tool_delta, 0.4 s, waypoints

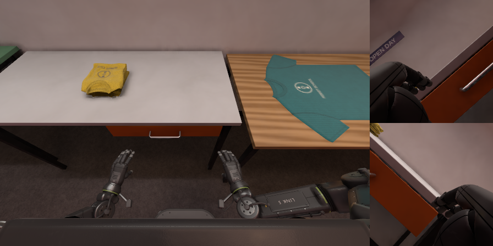R 160 610 218, -11 79 60, -13 -61 78, 81, tips 12 -11 103, 18 89 104, 3 90 106, -11 90 102, -24 88 86. L -240 629 232, 14 66 74, -12 75 -65, 81, tips 13 11 103, 18 -86 105, 3 -89 106, -10 -91 103, -23 -85 87. Base. Head 0 54. Camera 1401, 0 81 58, 100 0 0

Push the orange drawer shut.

done
